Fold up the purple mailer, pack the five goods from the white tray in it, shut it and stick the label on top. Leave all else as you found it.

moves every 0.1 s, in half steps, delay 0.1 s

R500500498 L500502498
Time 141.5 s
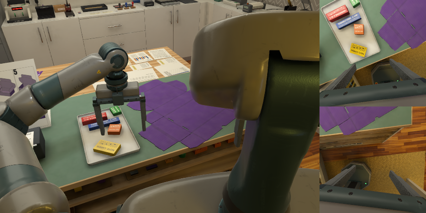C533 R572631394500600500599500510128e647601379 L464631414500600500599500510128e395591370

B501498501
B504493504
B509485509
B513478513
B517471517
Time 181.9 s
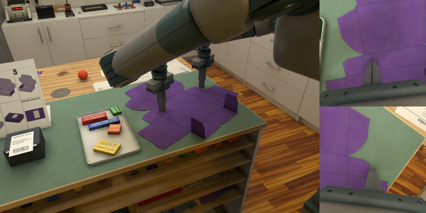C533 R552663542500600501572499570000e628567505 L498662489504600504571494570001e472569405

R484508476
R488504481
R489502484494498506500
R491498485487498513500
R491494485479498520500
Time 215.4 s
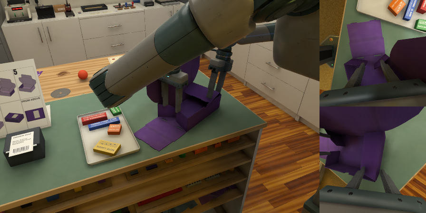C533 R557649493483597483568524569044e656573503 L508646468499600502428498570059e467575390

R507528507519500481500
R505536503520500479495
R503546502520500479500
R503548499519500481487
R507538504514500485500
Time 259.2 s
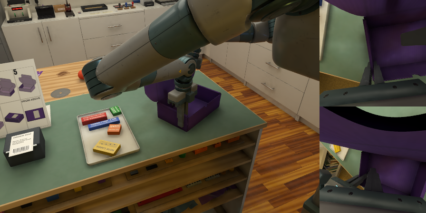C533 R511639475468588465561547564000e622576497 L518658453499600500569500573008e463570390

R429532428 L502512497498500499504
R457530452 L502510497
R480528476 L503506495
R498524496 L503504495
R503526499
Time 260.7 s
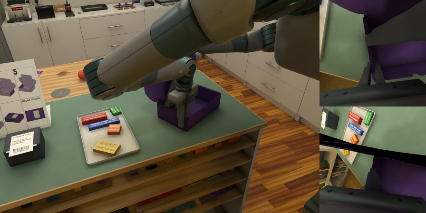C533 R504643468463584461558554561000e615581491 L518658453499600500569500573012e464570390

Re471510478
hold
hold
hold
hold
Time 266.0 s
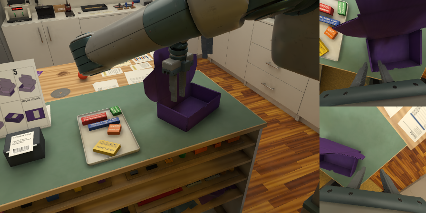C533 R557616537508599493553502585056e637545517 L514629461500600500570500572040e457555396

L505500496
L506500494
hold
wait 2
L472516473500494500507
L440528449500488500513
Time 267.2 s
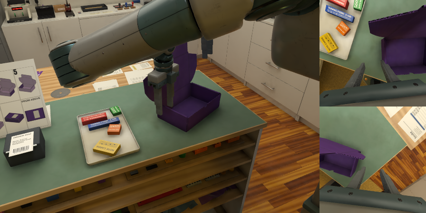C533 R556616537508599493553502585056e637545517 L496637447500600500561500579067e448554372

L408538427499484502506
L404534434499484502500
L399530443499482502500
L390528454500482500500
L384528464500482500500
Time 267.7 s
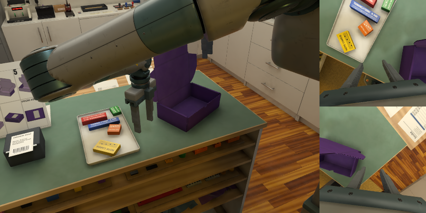C533 R556616537508599493553502585056e637545517 L475644433500600500550500586072e444549353

L381528472502484501500
L384528476502484501504
L389526479501484503500
L403524483499484502497
L435516488
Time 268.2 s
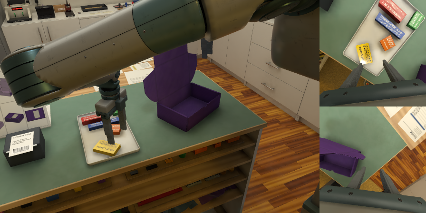C533 R556616537508599493553502585056e637545517 L450650428501600500539500592076e444546346

hold
hold
hold
hold
hold
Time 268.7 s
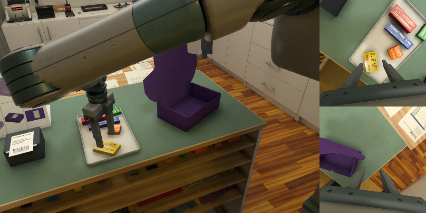C533 R556616537508599493553502585056e637545517 L444651427500600500536500593074e443546345

hold
L491514492
L481528488
L482540487
L491542492
L498542496
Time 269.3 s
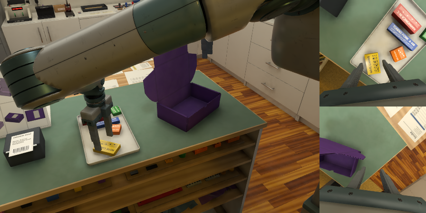C533 R556616537508599493553502585056e637545517 L441656425501600500536500593074e444548346

L503538499
L504526500
hold
hold
L504502498502498501474
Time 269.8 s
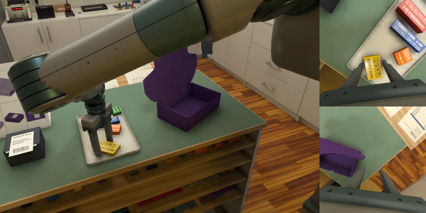C533 R556616537508599493553502585056e637545517 L441662425500600500536500593074e445551347

hold
hold
L501500498
hold
hold
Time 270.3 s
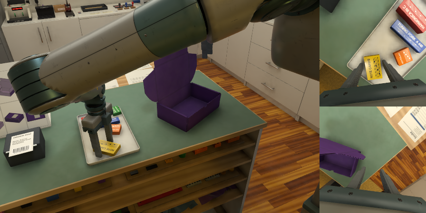C533 R556616537508599493553502585056e637545517 L441662426500600501535499594055e445551347

hold
L504500498
L504498498
L504486498
L504468498
L521438496500496500500
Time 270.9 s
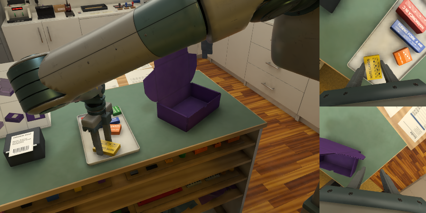C533 R556616537508599493553502585056e637545517 L441659425500600501535499594055e445550346

L546416493500490500500e489474514
L584418493500482500500
L611436491498474499500
L632454492498470499500
L635460494498468499500
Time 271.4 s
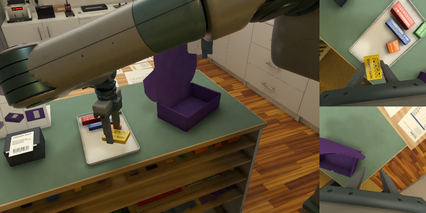C533 R556616537508599493553502585056e637545517 L457645424500600501522499598055e443545342

L638462493498468499500
L635464494498468499500
L637464499498468499500
L633462509500468500500
L624456531500468500500
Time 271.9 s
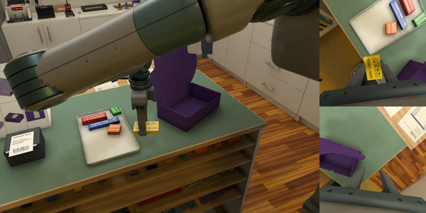C533 R556616537508599493553502585056e637545517 L486636424500600500498500600055e445551349

L614450551500468500500
L604448568498468499500
L600450573498470499500e536530644
L598454581500470500500e543524648
L598462586500468500500
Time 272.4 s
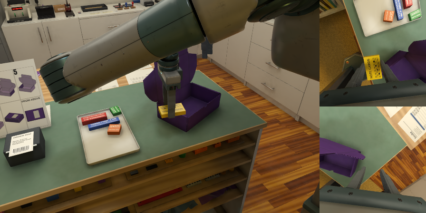C533 R556616537508599493553502585056e637545517 L510625440500600500473500596055e451559373

L586486597500468500500
L572514608500468500500
L558534615502468501500
L552542619502468501500
L550546617503468499500
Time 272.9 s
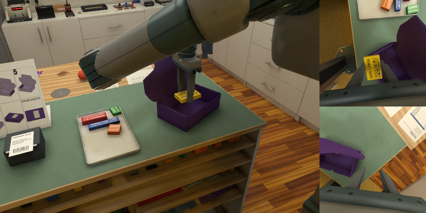C533 R557616537508599493553502585056e637545517 L524628464500600499451501587055e465566399

L550546617503468499500
L551546616504468500500
L553544612503470502500
L550542606503472502500
L543536594503474499500
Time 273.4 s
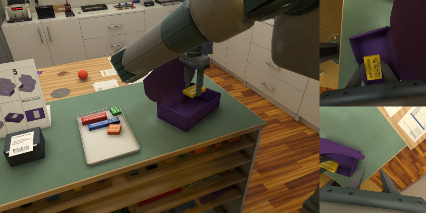C533 R557616537508599493553502585056e637545517 L535638488500600499432501574055e483570417

L527524563503482499500
L512512531
L500506507
hold
hold
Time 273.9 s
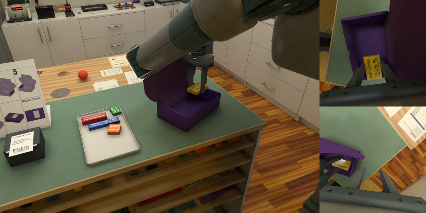C533 R557616537508599493553502585056e637545517 L538640494500600500428500570055e489571422

hold
L499534497
L499568497
L498598496
L497600493
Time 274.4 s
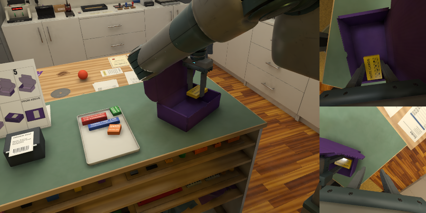C533 R557616537508599493553502585056e637545517 L538649495500600499428501570055e492574421

L497584493502498501500
L499560494502498501514
L499532497502500501510
hold
hold
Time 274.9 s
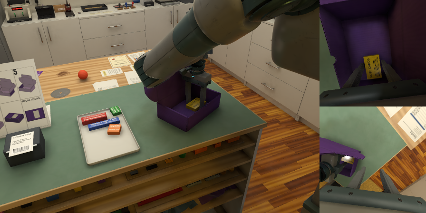C533 R557616537508599493553502585056e637545517 L537661495500600500428500569065e495578419

L500496496500500500500
L500472496
L502440497e502480520
L502410497
L499396490
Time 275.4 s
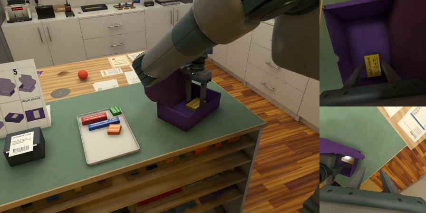C533 R557616537508599493553502585056e637545517 L537651494500600500428500569065e493576420

L485408456499494502500
L471432414496490502500
L456450384494486501500
L449456373494486501504
L447458372494484501500
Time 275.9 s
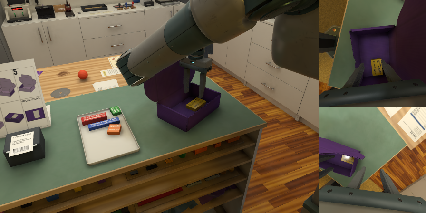C533 R557616537508599493553502585056e637545517 L531637479499600499423500564066e479573410

L450462371492484502500
L452464372492484502497
L454464373492484502500e434468431
L455460371493484503500e432460428
L449458377493484503500e428446430
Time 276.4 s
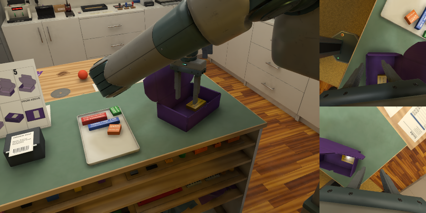C533 R557616537508599493553502585056e637545517 L520629453498600496416501555066e464569392

L430454401493484503500e432440430
L408454432492484502500
L388454469492484502500
L376458496493484500500
L372458510494484501500
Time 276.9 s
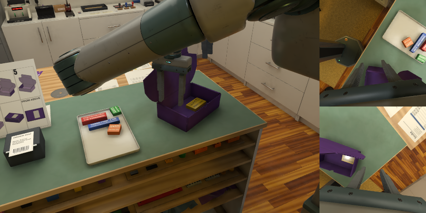C533 R556616537508599493553502585056e637545517 L500619440498600491411502545066e451556376

L371458515496484502500
L372456513495484504500
L372456513495484504505
L374456514495484504500
L372458513496484502500
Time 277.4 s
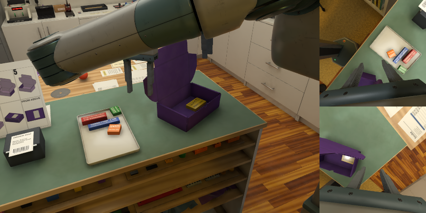C533 R556616537508599493553502585056e637545517 L472609443498599487406502534071e444545369

L373470516496484502497
L379488517496484502500
L410536520495484504500
L448586520495484504500
L480624521495484504500
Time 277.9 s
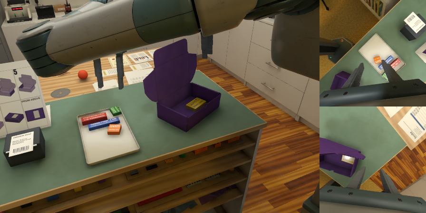C533 R556616537508599493553502585056e637545517 L449613448499599483402503521068e444542369

L495638520497484505500
L497640520497484505500
L497640517497486505500
L498632515497486505500
L501618514498488503500
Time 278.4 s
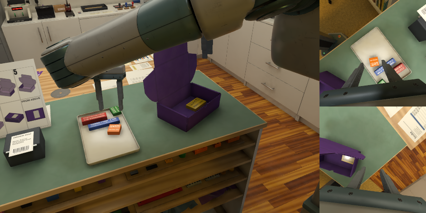C533 R556616537508599493553502585056e637545517 L447639452499598479401501510068e450555377

L503580511
L506542506501496503500
hold
hold
hold
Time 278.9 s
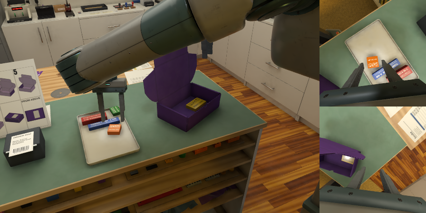C533 R556616537508599493553502585056e637545517 L447649453499598479400500506068e453559381

L504502498
hold
hold
hold
L503500499
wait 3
L506516487
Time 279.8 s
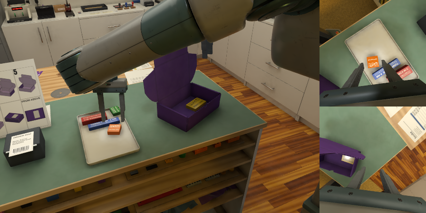C533 R556616537508599493553502585056e637545517 L447649454499598479400500506068e453559381

L509530477
L510546476
L507548485
L505548496
L503540499
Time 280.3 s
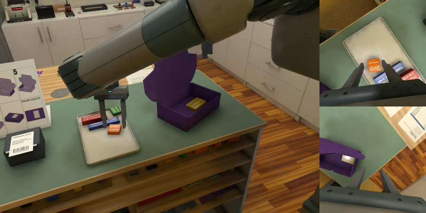C533 R556616537508599493553502585056e637545517 L448657451499598479400500506068e455563380

L504528498
hold
hold
L504500498502500501474
hold
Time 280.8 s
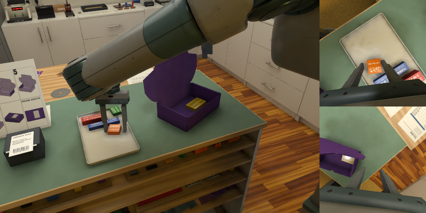C533 R556616537508599493553502585056e637545517 L448661451499598479400500506067e456564380

hold
L501500498500500500500
L501498498
L501486498
L502468497500500500504
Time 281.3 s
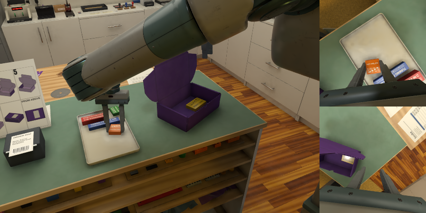C533 R556616537508599493553502585056e637545517 L448661451499598479400500507049e456564380

L503436480500502500500
L503412457500506500500
L506412426500510500500
L508426399498512499500
L508442383498514499500
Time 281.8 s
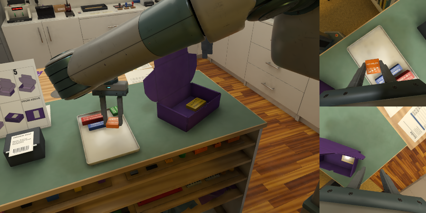C533 R556616537508599493553502585056e637545517 L449644439497598480401499512049e449556367

L510448377498516499500
L514450375498516499500
L521450377498516499500
L546448394498516499500
L577448416498516499500
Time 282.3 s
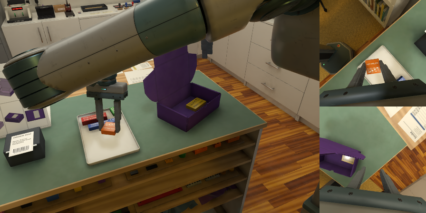C533 R556616537508599493553502585056e637545517 L452633416494598481403499523049e444546343

L602448441498518499500
L617448459497518498500
L620456484497518498500
L617468508498518499500
L605492548498518499500
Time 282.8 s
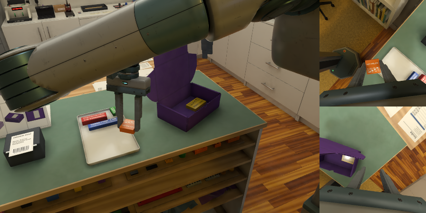C533 R556616537508599493553502585056e637545517 L477623409492598481407499537049e444546342

L592512580498516499500
L580524603498516499500e529560659
L576526610500516500500
L572526612502516501500
L571526609502516501500e542518653
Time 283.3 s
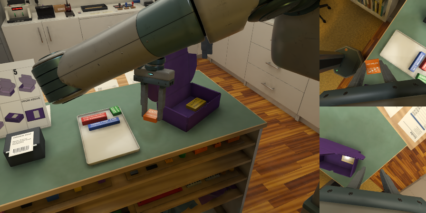C533 R556616537508599493553502585056e637545517 L491627429490598481412500547049e449557369

L570526608502516501500e547508649
L570526608502516501500
L570526608503516499500
L571526609503516499500
L571526609503516499500
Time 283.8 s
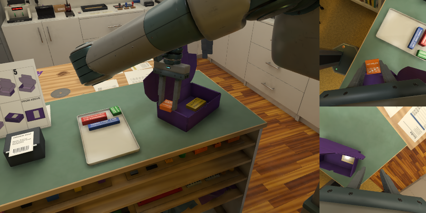C533 R556616537508599493553502585056e637545517 L506632452488598482418500557049e460560396

L573524610502518501500
L572522608502518501500
L572520605502516501500
L567520597503514499500
L560520586503514499500
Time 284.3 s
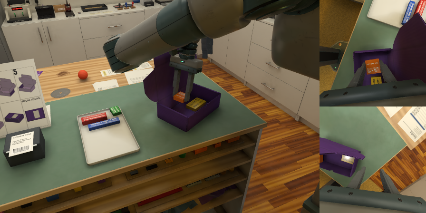C533 R557616537508599493553502585056e637545517 L521637476486598484425500566049e478562418

L540514557
hold
hold
L500500496
hold
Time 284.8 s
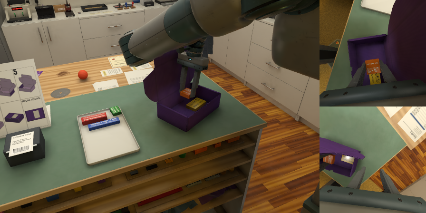C533 R557616537508599493553502585056e637545517 L526639483485598486428500569049e484562424

hold
L501538498
L499574497
L500602493
L498602492500500500500
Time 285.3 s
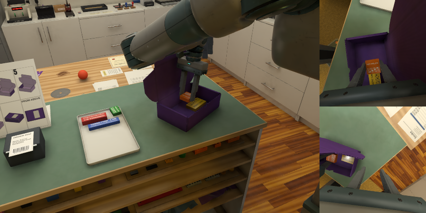C533 R557616537508599493553502585056e637545517 L526648484486598485428500569049e487566423

L500584493
L501562494500500500514
L502534497502500501511
hold
hold
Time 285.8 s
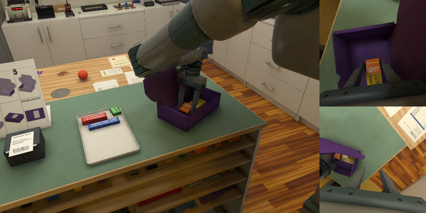C533 R557616537508599493553502585056e637545517 L525661483485598485428500569060e490571422

L502494497
L499470497
L500440500
L500410500
L501394498
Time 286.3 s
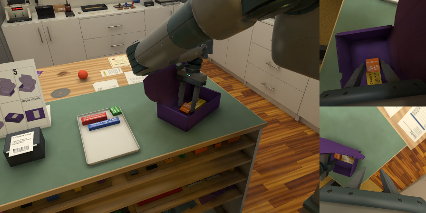C533 R557616537508599493553502585056e637545517 L525653484485598485428499569060e488567423

L502390497
L503398495e489458522
L503430495e500474519
hold
hold
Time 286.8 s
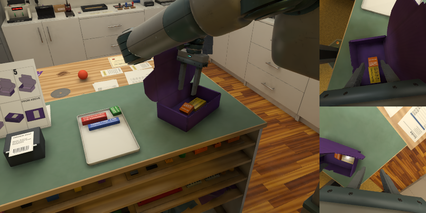C533 R557616537508599493553502585056e637545517 L526634483485598485428499569060e483560425

L500500496
hold
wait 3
L499500494
hold
hold
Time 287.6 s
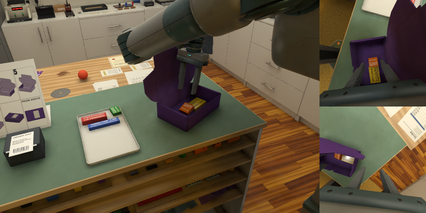C533 R557616537508599493553502585056e637545517 L525634483485598485428500569060e483560425

hold
hold
L484482465501504498497
L466462432502508497505
L449448403503510495500
L444444393500510496500e413454435
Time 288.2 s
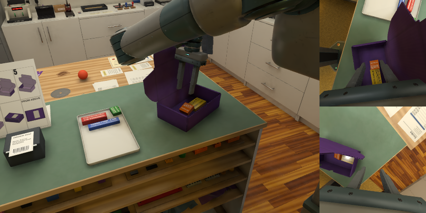C533 R557616537508599493553502585056e637545517 L521629475486598487430499572055e474558417

L443446390500508496500e413442432
L442446392500508496495e417444425
L443446390500508496500
L441446389500510496500
L440444391500510496500
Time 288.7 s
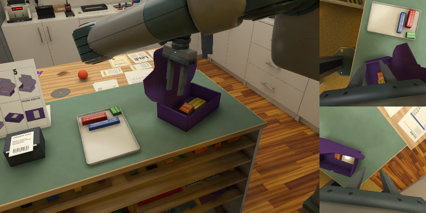C533 R557616537508599493553502585056e637545517 L508617453488599490435500576050e455548398

L434446396499510497495
L418450426499510497500
L399458462500510496500
L383466499500510496500
L377472521500510496496
